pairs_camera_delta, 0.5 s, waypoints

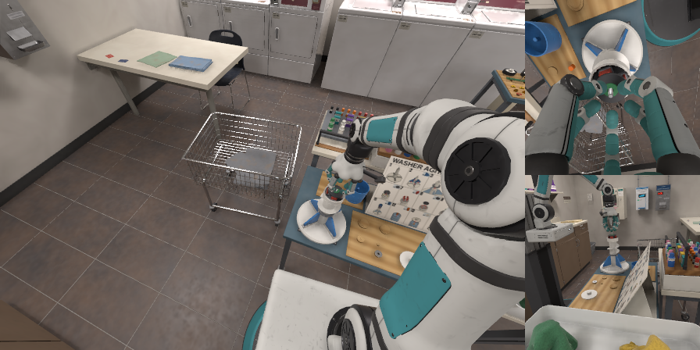R 280 37 759, 0 61 79, -100 -5 4, 34, tips 0 -26 147, 23 -8 147, 15 20 146, -15 20 146, -24 -8 147. Base. Camera 1644, 0 -62 -79

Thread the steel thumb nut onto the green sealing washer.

position x=+70 y=+36 z=-31 rotation rx=+0.0 ry=-2.3 rz=-2.8 grip=+6 thumb thumb_x=+0 thumb_y=-3 thumb_z=+0 index index_x=+3 index_y=-1 index_z=+0 middle middle_x=+2 middle_y=+3 middle_z=+0 ring ring_x=-2 ring_y=+3 ring_z=+0 little little_x=-3 little_y=-1 little_z=+0 | base forward=+0 left=+0 turn_left=+0.0
